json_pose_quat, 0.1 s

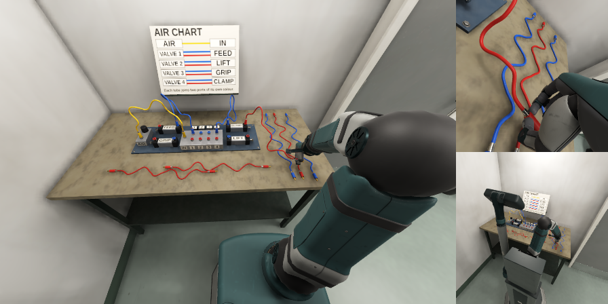R 474 -166 890, -11 -7 -99, 96 -26 -9, 2, tips 18 33 108, 19 56 108, 7 44 63. Base. Head 0 49. Camera 18 172 1473, 66 0 -75, -1 -100 0
{"arm": {"position": [0.474, -0.166, 0.890], "rotation": [0.007, -0.790, -0.610, 0.065], "gripper": 0.002, "thumb": [0.018, 0.033, 0.108], "index": [0.019, 0.056, 0.108], "middle": [0.007, 0.044, 0.063]}, "base": [0.000, 0.000, 0.000], "head": [-0.007, 0.849]}

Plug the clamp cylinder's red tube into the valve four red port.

{"arm": {"position": [0.462, -0.138, 0.887], "rotation": [0.008, -0.776, -0.627, 0.069], "gripper": 0.000, "thumb": [0.021, 0.057, 0.091], "index": [0.024, 0.034, 0.091]}, "head": [-0.008, 0.849]}
